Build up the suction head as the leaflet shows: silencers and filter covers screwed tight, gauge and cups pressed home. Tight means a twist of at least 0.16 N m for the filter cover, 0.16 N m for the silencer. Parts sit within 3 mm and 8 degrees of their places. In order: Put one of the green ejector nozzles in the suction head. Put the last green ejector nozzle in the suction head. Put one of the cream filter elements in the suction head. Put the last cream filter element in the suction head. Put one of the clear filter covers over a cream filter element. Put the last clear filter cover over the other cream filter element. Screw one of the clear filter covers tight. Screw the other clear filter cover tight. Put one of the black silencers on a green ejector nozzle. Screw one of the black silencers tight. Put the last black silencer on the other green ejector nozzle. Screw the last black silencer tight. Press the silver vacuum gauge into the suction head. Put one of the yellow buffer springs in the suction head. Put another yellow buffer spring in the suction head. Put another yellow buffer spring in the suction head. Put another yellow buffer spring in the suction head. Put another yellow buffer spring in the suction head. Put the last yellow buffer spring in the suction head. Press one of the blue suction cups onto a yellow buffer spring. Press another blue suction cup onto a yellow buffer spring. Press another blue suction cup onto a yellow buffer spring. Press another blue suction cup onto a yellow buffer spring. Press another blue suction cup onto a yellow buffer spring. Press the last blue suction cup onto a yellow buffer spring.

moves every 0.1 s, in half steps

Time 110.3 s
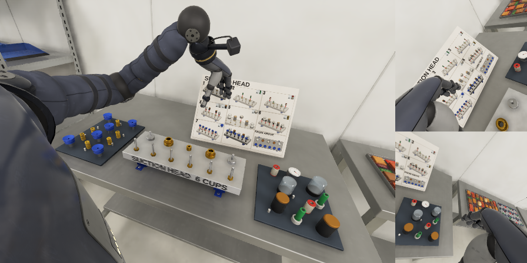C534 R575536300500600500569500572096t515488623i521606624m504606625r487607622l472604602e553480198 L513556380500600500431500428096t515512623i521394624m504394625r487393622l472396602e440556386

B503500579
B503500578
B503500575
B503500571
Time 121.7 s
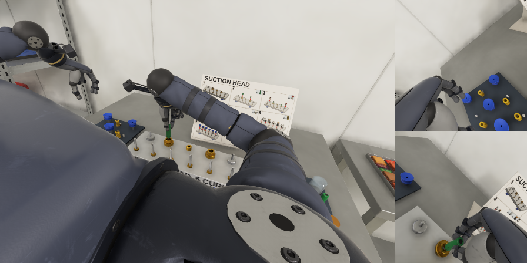C534 R478590387500600500516500599007t515534624i525557626m506557625r490543556l478541551e544563327 L399572408500600500467500406051t515487624i524420625m506420625r490460566l479461560e331546335

R500506500
R500504500
hold
hold
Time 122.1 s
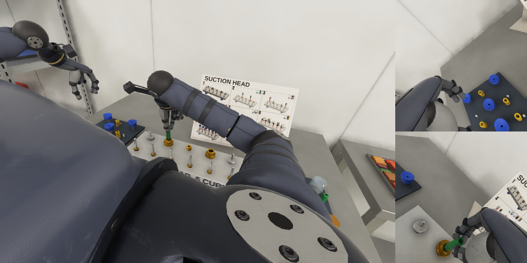C534 R478591387500600500516500599007t515534624i525557626m506557625r490543556l478541551e544564327 L399572408500600500467500406051t515487624i524420625m506420625r490460566l479461560e331546335

hold
R502500499503500503500
R502502499504500505500
R502504499
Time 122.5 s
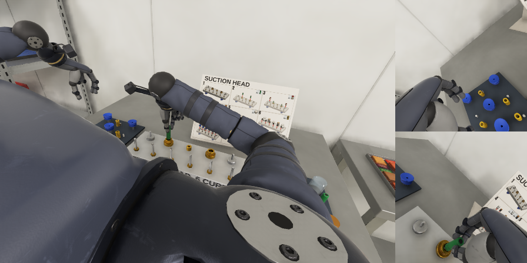C534 R478591387498600501516499599007t515534624i525557626m506557625r490543556l478541551e545565326 L399572408500600500467500406051t515487624i524420625m506420625r490460566l479461560e331546335

R501504497
R499506498
R500506500
R500508500
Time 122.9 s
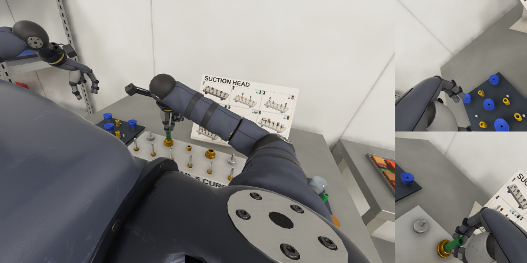C534 R478592387498600502516499599007t515534624i525557626m506557625r490543556l478541551e545565326 L399572408500600500467500406051t515487624i524420625m506420625r490460566l479461560e331546335

R500510500
hold
hold
hold
hold
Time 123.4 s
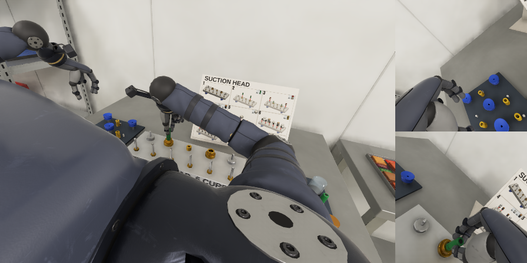C534 R478594387498600501516499599007t515534624i525557626m506557625r490543556l478541551e545566325 L399572408500600500467500406051t515487624i524420625m506420625r490460566l479461560e331546335

R502508499
R502518499
R502522499
R500520500t502508498i498494498m500498500
